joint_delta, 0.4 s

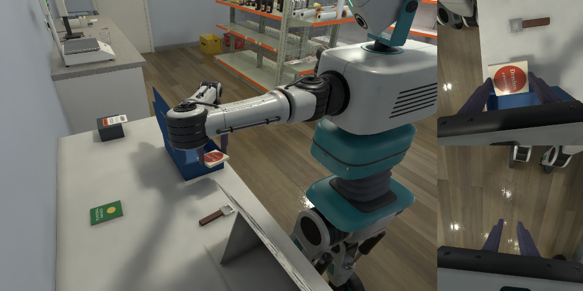R joints 83 42 -90 112 -96 89 -109, 410 -159 928, -1 -1 -100, 1 100 -1, 34. L joints 87 92 -98 127 84 -81 47, 309 395 919, 0 0 -100, -20 98 0, 88. Torso joints 404. Base. Camera -416 687 1522, 75 -33 -58, -41 -91 -1

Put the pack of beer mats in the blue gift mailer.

R500500500500500500499500 L484396521388481540455495 B500500500
